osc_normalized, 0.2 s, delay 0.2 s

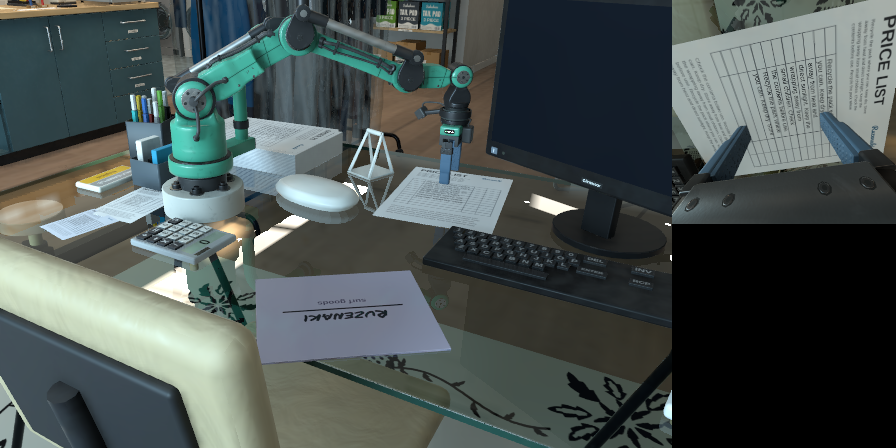R 363 286 52, 0 0 -100, -12 99 0, 76. Camera 685 -736 412, -44 80 -41, 87 49 1

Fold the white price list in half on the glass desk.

[-0.001, -0.001, -0.071, 0.000, 0.000, 0.000, -1.00]
